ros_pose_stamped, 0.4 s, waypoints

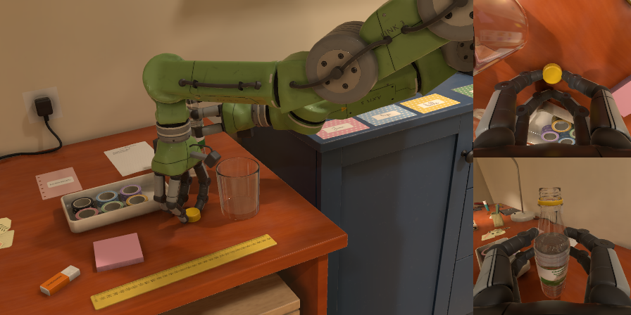R 664 -33 135, 99 0 -11, 0 -100 0, 39, tips 19 -28 145, 18 27 145, -18 33 146, -18 -35 145. L 611 136 14, 0 0 -100, 25 97 0, 24, tips 18 20 146, 18 -20 145, -18 -5 145, -18 4 145. Camera 200 905 546, 32 -84 -44, -94 -33 -6
right_pose: {position: {x: 0.6645, y: -0.0329, z: 0.1353}, orientation: {x: 0.745, y: 0.000, z: 0.667, w: 0.002}}
right_gripper: {position: 0.0386}
right_thumb: {thumb_x: 0.0189, thumb_y: -0.0280, thumb_z: 0.1454}
right_index: {index_x: 0.0184, index_y: 0.0266, index_z: 0.1454}
right_middle: {middle_x: -0.0184, middle_y: 0.0333, middle_z: 0.1459}
right_ring: {ring_x: -0.0184, ring_y: -0.0349, ring_z: 0.1454}
left_pose: {position: {x: 0.6110, y: 0.1357, z: 0.0142}, orientation: {x: -0.124, y: -0.992, z: -0.002, w: 0.000}}
left_gripper: {position: 0.0240}
left_thumb: {thumb_x: 0.0184, thumb_y: 0.0199, thumb_z: 0.1455}
left_index: {index_x: 0.0184, index_y: -0.0201, index_z: 0.1452}
left_middle: {middle_x: -0.0184, middle_y: -0.0047, middle_z: 0.1448}
left_ring: {ring_x: -0.0184, ring_y: 0.0045, ring_z: 0.1449}

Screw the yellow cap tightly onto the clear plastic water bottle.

right_pose: {position: {x: 0.6645, y: -0.0329, z: 0.1351}, orientation: {x: 0.744, y: 0.000, z: 0.668, w: 0.001}}
right_gripper: {position: 0.0241}
right_thumb: {thumb_x: 0.0184, thumb_y: 0.0019, thumb_z: 0.1327}
right_index: {index_x: 0.0184, index_y: -0.0159, index_z: 0.1235}
right_middle: {middle_x: -0.0184, middle_y: -0.0109, middle_z: 0.1267}
right_ring: {ring_x: -0.0184, ring_y: 0.0093, ring_z: 0.1272}
left_pose: {position: {x: 0.6119, y: 0.1346, z: 0.0498}, orientation: {x: -0.111, y: -0.994, z: -0.001, w: 0.002}}
left_gripper: {position: 0.0093}
left_thumb: {thumb_x: 0.0184, thumb_y: -0.0101, thumb_z: 0.1299}
left_index: {index_x: 0.0184, index_y: 0.0211, index_z: 0.1209}
left_middle: {middle_x: -0.0184, middle_y: 0.0333, middle_z: 0.1158}
left_ring: {ring_x: -0.0184, ring_y: -0.0338, ring_z: 0.1146}
